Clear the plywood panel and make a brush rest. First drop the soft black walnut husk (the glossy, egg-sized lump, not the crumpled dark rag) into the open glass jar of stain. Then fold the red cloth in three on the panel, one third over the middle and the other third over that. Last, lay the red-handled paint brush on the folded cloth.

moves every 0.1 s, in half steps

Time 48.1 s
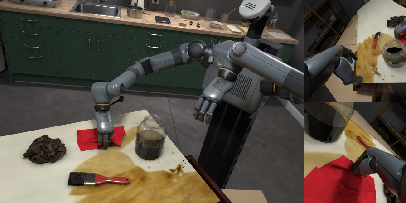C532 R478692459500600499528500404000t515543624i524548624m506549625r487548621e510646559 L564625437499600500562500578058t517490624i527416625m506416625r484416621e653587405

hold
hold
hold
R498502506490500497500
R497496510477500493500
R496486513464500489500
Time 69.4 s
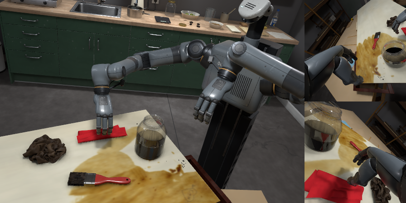C532 R476673459500600501523501403053t517512624i527581624m506582625r484582621e507638562 L564625437500600500562500578058t517490624i527416625m506416625r484416621e653587405

R523496388497514501500
R522498390497514501500
R521500393499512502500
R520502395499510502500
R520506397497510501500
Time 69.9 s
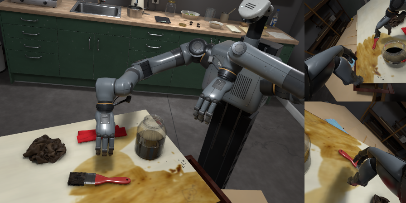C532 R482674430500600501512501401053t517512624i527581624m506582625r484582621e507640537 L564625437500600500562500578058t517490624i527416625m506416625r484416621e653587405

R520510397498508499500
R518516403500508500500
R516522415499508502500
R509534444
R503542476497502501500
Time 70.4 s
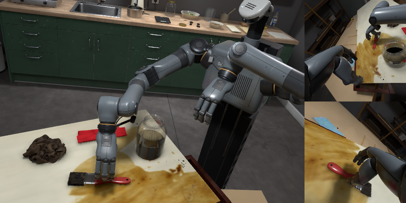C532 R486680409500600501506501400054t517512624i527581624m506582625r484582621e513638516 L564625437499600500562500578058t517490624i527416625m506416625r484416621e653587405

R499532497
hold
R499500502
hold
hold
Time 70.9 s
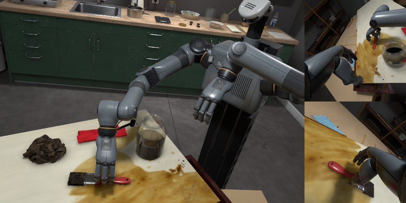C532 R486683409500600500506500400054t517512624i527581624m506582625r484582621e514639515 L564625437499600500562500578058t517490624i527416625m506416625r484416621e653587405

hold
R497516510
R495530517
R495532515e497508516
R498528508
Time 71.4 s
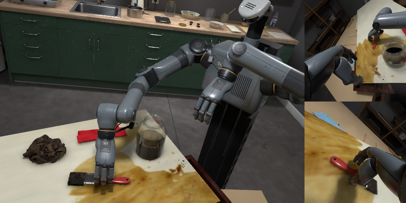C532 R485688411500600500506500400054t517512624i527581624m506582625r484582621e514641518 L564625437500600500562500578058t517490624i527416625m506416625r484416621e653587405

R501526503
R503524499
R501514498
hold
hold
Rt500503500i500497500m500497500r500497500
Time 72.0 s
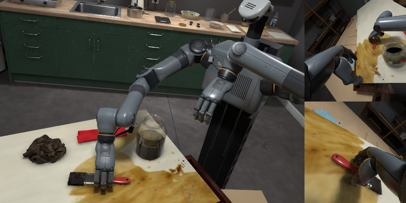C532 R485692411500600500506500400054t517512624i527581624m506582625r484582621e514642518 L564625437500600500562500578058t517490624i527416625m506416625r484416621e653587405

Rt500505500i500495500m500495500r500495500
Rm500495500
Rt500505500i500495500m500495500r500495500
Rt500504500i500495500m500495500r500495500
Rt500504500m500495500r500494500
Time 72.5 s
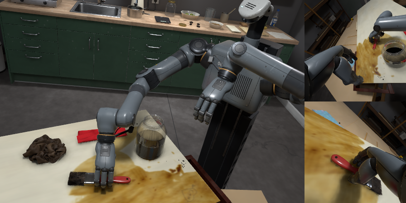C532 R485692411500600500506500400040t517518624i526575624m506575625r485575621e514642518 L564625437499600500562500578058t517490624i527416625m506416625r484416621e653587405

Rt500504500i500496500m500495500r501494500
Rt500504500i500496500m500495500r501494500
Rt500504500i500496500m500495500r501494500
Rt500505500i500496500m500495500r501494500
Rt499500500i500496500m500495500r500500499
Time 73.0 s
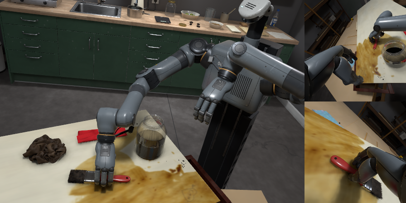C532 R485692411500600500506500400028t517523624i525569624m506567625r486567622e514642518 L564625437499600500562500578058t517490624i527416625m506416625r484416621e653587405

Ri500496500m500495500
Ri500496500m500495500
Rt500499500i500496500m500495500r500501500
Ri500496500m500495500
Ri500496500m500499500
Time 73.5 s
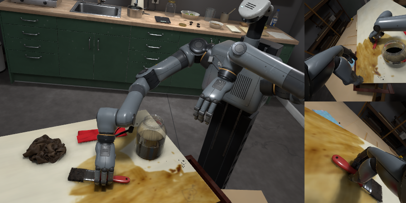C532 R485692411500600500506500400023t517521624i525563625m506560625r485568621e514642518 L564625437499600500562500578058t517490624i527416625m506416625r484416621e653587405

Ri500496500
Ri500495500
Ri500495500
Rt500504500i500499500m500499500r500501500
Rt501512498i500497499m500497499r500499500
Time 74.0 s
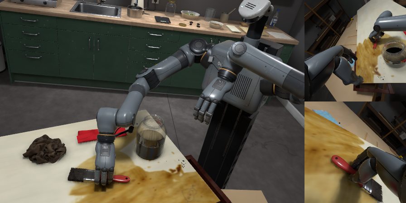C532 R485692411500600500506500400022t517521624i524558625m506560625r485569621e514642518 L564625437499600500562500578058t517490624i527416625m506416625r484416621e653587405

Rt502519496i500494497m500495498
Rt502523494i499490496m500493497r500498500
Ri499489496r500498500
Ri499488496m500492497
Rr500498500
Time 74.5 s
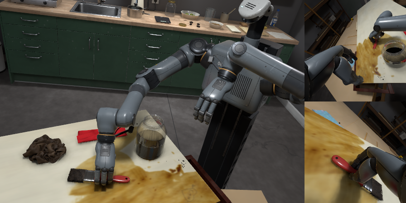C532 R485692411500600500506500400017t516525624i524558625m506560625r486566621e514642518 L564625437499600500562500578058t517490624i527416625m506416625r484416621e653587405

hold
R500496500
R499474502r500498499
R501448504
R495440522500498500500
R488446544500494500500
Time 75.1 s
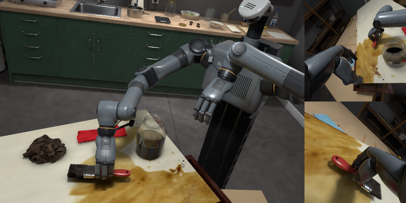C532 R485684413500600500506500400017t516525624i524558625m506560625r486564620e512640520 L564625437500600500562500578058t517490624i527416625m506416625r484416621e653587405

R479460573500490500500
R472474594500486500500
R471484604500486500500
R475488605503486499500
R483496601503486499500
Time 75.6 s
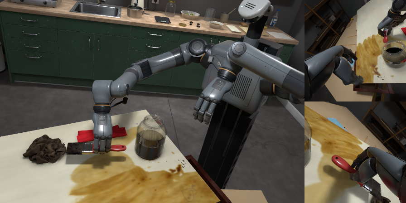C532 R478677437500600500517500402017t516525624i524558625m506560625r486564620e506640541 L564625437500600500562500578058t517490624i527416625m506416625r484416621e653587405

R488502597500486500500
R493510594500488500500
R496514591503488499500
R499518590503488499500
R499518588501488498500e511488573
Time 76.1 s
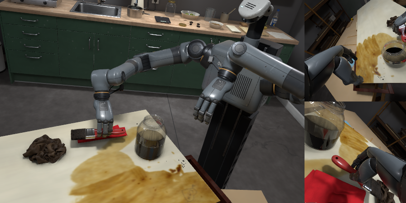C532 R476679462499600500528500404017t516525624i524558625m506560625r486564620e507640562 L564625437499600500562500578058t517490624i527416625m506416625r484416621e653587405

R503518578501490498500
R501514563502492501500t504521494m500491496
R501508538
R500502513501498498500
hold
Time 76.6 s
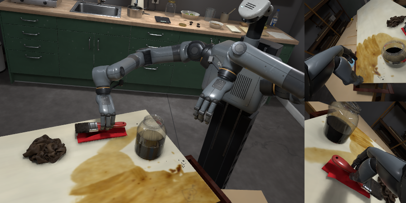C532 R477682475500600500534500406017t517525624i524558625m506560625r486564620e510638573 L564625437499600500562500578058t517490624i527416625m506416625r484416621e653587405

hold
R501514503502500501500
R503526505
R503530505
R501524503
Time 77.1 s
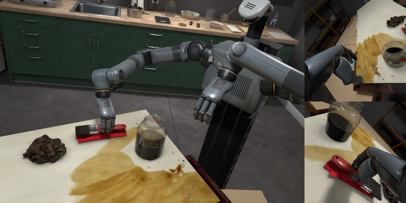C532 R477686476500600500534500406017t517525624i524558625m506560625r486564620e510639573 L564625437500600500562500578058t517490624i527416625m506416625r484416621e653587405

R502520501
R503516499t502515497i499491497m500493497
R502510501t501505499i500497499m500498499
Rt500499500i500501500m500501500r500501500
Rt500499500r500502500
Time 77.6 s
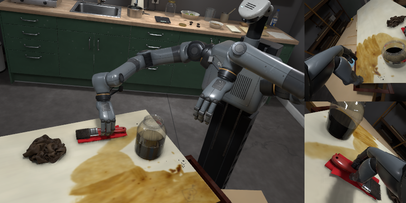C532 R477690476500600500534500406019t517524624i525559625m506561625r486564620e511640573 L564625437500600500562500578058t517490624i527416625m506416625r484416621e653587405

R500498500t500499500i500502500m500502500r500503500
Rt500498500i500502500m500503500r500503500
Rt500495500i501507500m500507500r499506500
Ri501511500m500509500r499507501
Rt500498500m500507500r500505501
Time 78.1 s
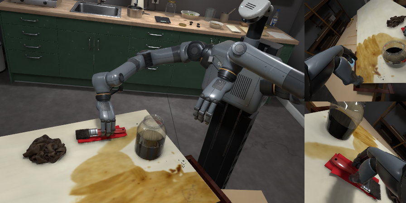C532 R477690476500600500534500406031t516519624i525566625m506568625r485571620e511640573 L564625437500600500562500578058t517490624i527416625m506416625r484416621e653587405

Rt500502500m500504499r500501501
Rt500503500r500499500
hold
hold
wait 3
R500472500
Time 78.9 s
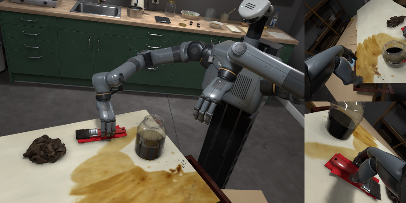C532 R477689476500600500534500406033t517521624i526571625m506572624r485572621e511640573 L564625437500600500562500578058t517490624i527416625m506416625r484416621e653587405

R499442502t500498500i500502500m500502500r500502500
R498428506t500493500i501508500m500507500r499507500
R493426515t500487500i501513500m500513500r499513500
R481422534t500484500i502516500m500516500r499514501
R471420552r499512500
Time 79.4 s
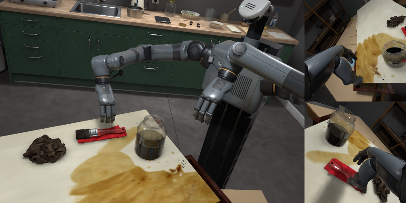C532 R474669481500600500534500406062t516508624i527586625m506586625r484586621e509633576 L564625437499600500562500578058t517490624i527416625m506416625r484416621e653587405

R463420564
R462424568
R467436557
R477452541
R487474521
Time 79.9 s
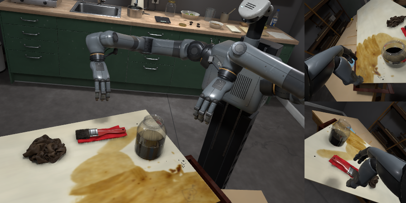C532 R466652495500600500534500406070t516503624i527590625m506590625r484590621e510624582 L564625437499600500562500578058t517490624i527416625m506416625r484416621e653587405

R496492507
hold
hold
hold
hold
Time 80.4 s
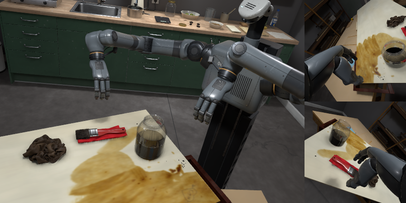C532 R466652495500600500534500406070t516503624i527590625m506590625r484590621e510624582 L564625437500600500562500578058t517490624i527416625m506416625r484416621e653587405

hold
hold
hold
hold
hold
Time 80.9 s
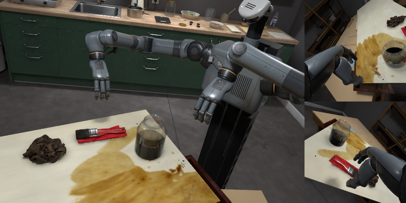C532 R466652495500600500534500406070t516503624i527590625m506590625r484590621e510624582 L564625437500600500562500578058t517490624i527416625m506416625r484416621e653587405

done
